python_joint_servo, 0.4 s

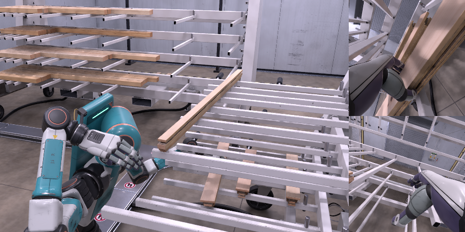R joints 134 66 -22 129 110 -115 83, 333 -231 524, 33 38 -86, 94 -13 30, 93, tips 15 -10 122, 21 103 119, 4 105 123, -13 105 119, -28 102 98. L joints 6 37 52 99 53 -61 -43, 459 667 38, 25 38 -89, -97 3 -26, 59, tips 16 -16 123, 21 -94 122, 4 -86 123, -13 -87 120, -28 -89 104. Torso joints 91. Camera 745 -1036 1008, -28 89 -36, 95 31 1
right.servo_j([2.346, 1.145, -0.379, 2.247, 1.917, -2.005, 1.447])
right.gripper.move(0.093)
right.move_thumb(0.015, -0.010, 0.122)
right.move_index(0.021, 0.103, 0.119)
right.move_middle(0.004, 0.105, 0.123)
right.move_ring(-0.013, 0.105, 0.119)
right.move_little(-0.028, 0.102, 0.098)
left.servo_j([0.113, 0.644, 0.913, 1.728, 0.917, -1.066, -0.752])
left.gripper.move(0.059)
left.move_thumb(0.016, -0.016, 0.123)
left.move_index(0.021, -0.094, 0.122)
left.move_middle(0.004, -0.086, 0.123)
left.move_ring(-0.013, -0.087, 0.120)
left.move_little(-0.028, -0.089, 0.104)
torso.move(0.091)

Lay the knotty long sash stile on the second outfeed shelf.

right.servo_j([2.340, 1.152, -0.374, 2.249, 1.919, -2.001, 1.443])
left.servo_j([-0.035, 0.568, 1.110, 1.823, 1.088, -1.091, -0.873])
left.gripper.move(0.044)
left.move_thumb(0.018, -0.053, 0.110)
left.move_index(0.020, -0.071, 0.123)
left.move_middle(0.004, -0.078, 0.122)
left.move_ring(-0.013, -0.086, 0.120)
left.move_little(-0.027, -0.089, 0.104)
